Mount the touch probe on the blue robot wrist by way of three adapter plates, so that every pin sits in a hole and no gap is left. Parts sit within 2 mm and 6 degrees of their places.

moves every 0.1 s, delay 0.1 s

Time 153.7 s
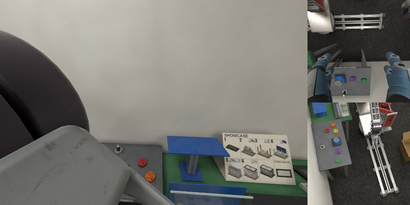C520 R382582275500600500400500505126t518426647i518574647m482574647r482426647e474510257

hold
R500503504499502500500t500504500i500496500m500496500r500504500
R500507510498506500500t500507500i500493500m500493500r500507500
R501513519497511500500t500510500i500490500m500490500r500510500
R502517525495514501500t500510500i500490500m500490500r500510500
R503519529494516502500t500509500i500490500m500490500r500510500
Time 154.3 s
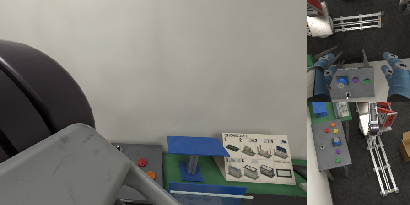C520 R382585280500600497401501515114t518435647i518565647m482565647r482435647e473511260

R505519532494518503500t500506500i500490500m500490500r500510500
R506519532495518504500t500505500i500489500m500489500r500511500
R507519532495518504500t500505500i500491500m500491500r500509500
R507517530495518505500t500507500i500496500m500496500r500504500
R508516530495518506500i500501500m500501500r500499500
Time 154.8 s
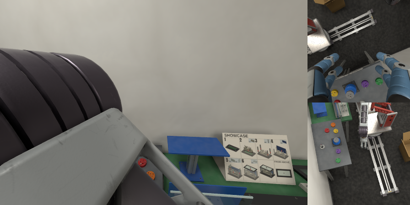C520 R384595296492599488411498545088t518446647i518550647m482550647r482450647e475512270

R510514528496518507500t500506500i500485499m500485499r500515499
R511513527497518507500t500497500i500499500m500499500r500501500
R511511526497518507500t500499500i500500499m500500499r500500499
R511511525497518507500t500503500i500499500m500499500r500501500
R512509523497518507500t500504500i500503500m500503500r500497500
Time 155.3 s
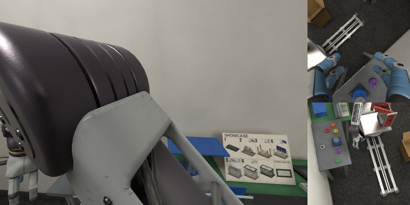C520 R389602310476596486431493572082t518449647i518546647m482546647r482454647e482509277

R513509521498518507500i500502500m500502500r500498500
R514508521499518507500
R514507520499518507500
R514507519499519507500
R515506518499519507500
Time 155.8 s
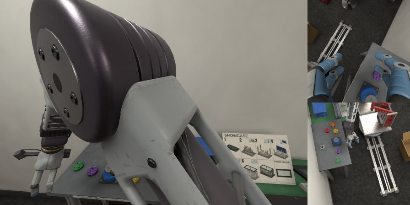C520 R395606321460592493459489591080t518452647i518548647m482548647r482452647e489504280

R516505518500518506500
R516505518500518506500
R516505516500519506500
R518505516500519506500
R518504516501518506500
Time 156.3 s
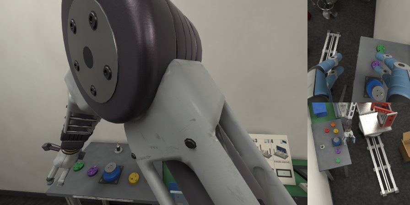C520 R403609331450586508493487599080t518452647i518548647m482548647r482452647e496500281

R519504516501518506500
R519504516502519505500
R519503515502519505500
R519504515502519504500
R521504515502519504500
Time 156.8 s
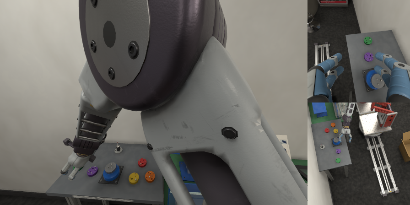C520 R413611340448581527527486595080t518452647i518548647m482548647r482452647e501497280

R521503515502519504500
R522504515502519504500
R521505515502519504500
R521505515502520503500
R522505515503520503500
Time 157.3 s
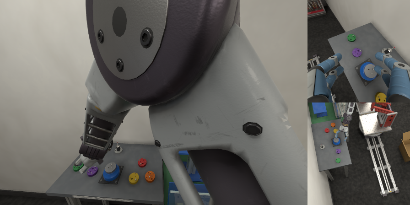C520 R423612348454576546558486580080t518452647i518548647m482548647r482452647e503495279

R522505514503519503500
R521505514503519503500
R521504514503519503500
R521505514503519502500
R520504514503520502500
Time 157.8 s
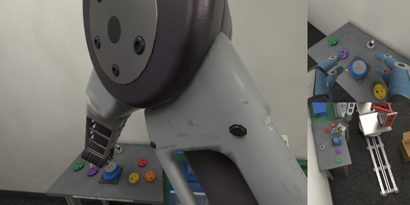C520 R435614356469571563583487555080t518452647i518548647m482548647r482452647e501496279

R519505514503520502500
R519505513503519502500
R519506513504519502500
R519506512504520502500
R518507512503520501500
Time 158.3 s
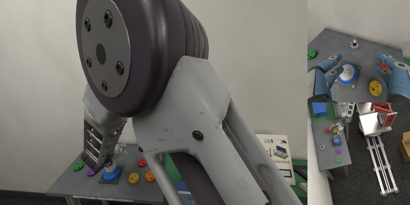C520 R446617364491566574597489522080t518452647i518548647m482548647r482452647e498499282

R517506512503519501500
R517508511503519501500
R516508510504519502500
R516509510504520502500
R516508510503520501500
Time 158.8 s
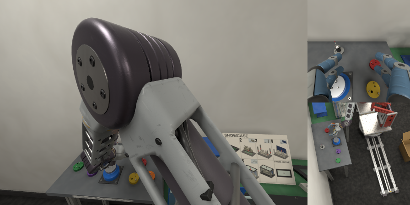C520 R455620370515562577599492488080t518452647i518548647m482548647r482452647e492505286

R516510509503519501500
R515510508503519501500
R515511508503519501500
R515511508503520501500
R515512507502520501500
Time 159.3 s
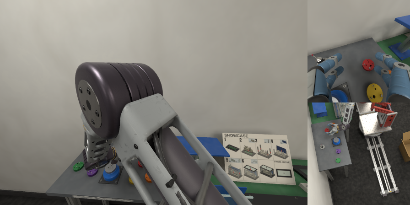C520 R464626374539559570589495454080t518452647i518548647m482548647r482452647e486514292

R515512507502519501500
R514511507502518501500
R514511507502517501500
R512509506502515500500
R509507504501511500500
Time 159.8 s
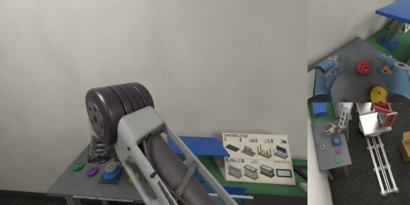C520 R472631377559558556569499428080t518452647i518548647m482548647r482452647e483523300

R504504502500507500500
R502501501
hold
hold
R501501500
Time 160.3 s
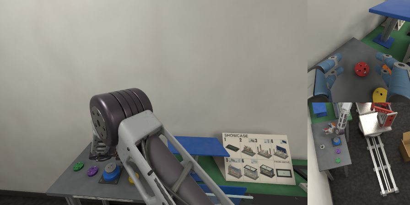C520 R474633378564557551562499422080t518452647i518548647m482548647r482452647e482527303

R503502498
R506504497501500500500
R508510498
R508517500
R507521502
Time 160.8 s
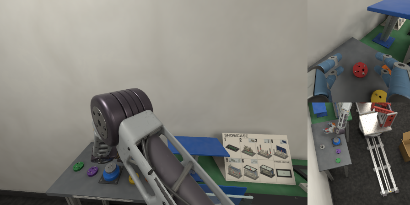C520 R477636377564557551562500422080t518452647i518548647m482548647r482452647e482527303

R507523503
R506524504
R505523505500499501500t500501500i500498500m500498500r500502500
R504521504t500505500i500495500m500495500r500505500
R505518503t500508500i500491500m500491500r500509500
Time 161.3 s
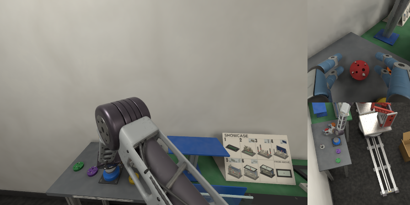C520 R480647379563557552563500422078t518453647i518547647m482547647r482453647e481534308

R503512503t500510499i500489500m500489500r500511500
R502506502t500510499i500488500m500488500r500512500
R500503500t500506500i500495500m500495500r500505500
Rt500504500i500495500m500499500r500505500
Ri500496499m500495499r500505499
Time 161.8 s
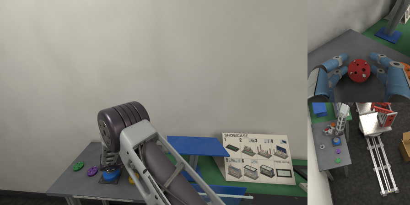C520 R481652380563557552563501422053t518466647i518534647m482536647r482465647e480538310

Rt500512497i500480495m500479495r500521495
Rt500523493i500466488m500464488r500535488
Rt500525491i500465485m500458484r500541484
Rt500491503i500514505m500497501r500503501
Ri500527510m500496501
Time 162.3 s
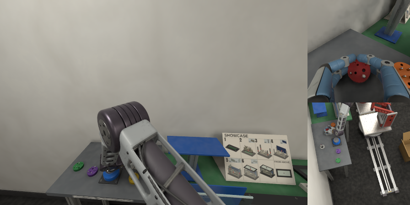C520 R481652380563558552563501422000t518489640i518501636m482534646r482467646e480538310

hold
Ri500512502m500494500r500506500
Rm500493499r500507499
R501499500500499500500m500492499
R501497500500497500500r500508499
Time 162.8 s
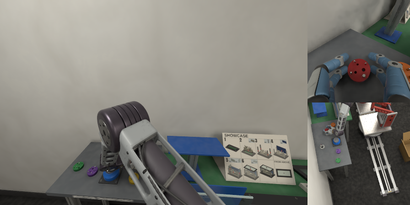C520 R481652380563558552563501422046t518469647i518531647m482535647r482465647e480538310

R500495500500494500500m500491499r500509498
R499492500500491500500m500490499
R499490499500487500500m500490498r500510498
R498489499500485500500m500489498r500511498
R497489498500484500500m500488498
